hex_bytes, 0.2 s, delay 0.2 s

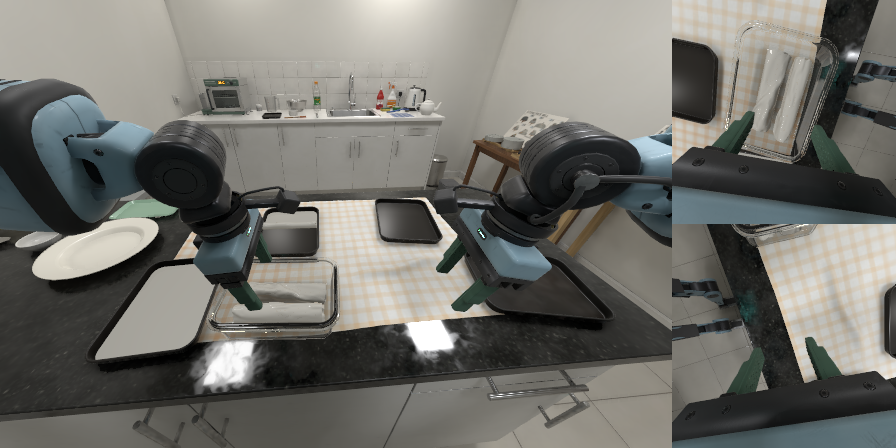R 185 281 235, -21 97 10, 0 -10 99, 58. L -127 286 252, 12 98 14, 5 13 -99, 80. Base. Head 0 35. Camera 414, 0 57 82, 100 0 0

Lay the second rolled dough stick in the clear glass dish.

8008008008008008007827318067057D88007FC46C800800800800800
